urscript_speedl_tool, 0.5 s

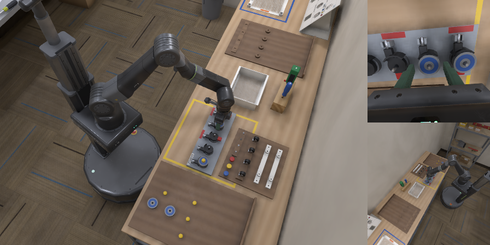R 196 1342 785, 0 100 0, 40 0 92, 61. Base. Camera 2189, 0 86 50, 100 0 0

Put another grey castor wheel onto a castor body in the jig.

speedl(in_tool([0.018, -0.168, -0.086, 0.00, 0.00, 0.00]), a=5)
rq_move(99)
set_base([0.000, 0.000, 0.000])
